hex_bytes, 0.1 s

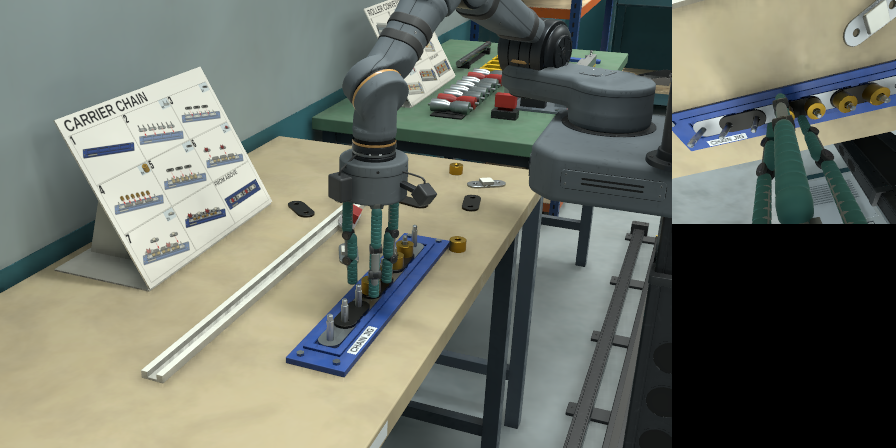R 54 580 1168, 0 100 0, -10 0 100, 46. Base. Camera 1471, 0 39 92, 100 0 0

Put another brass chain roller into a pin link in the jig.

7CA82C77A80280177AA46800800800
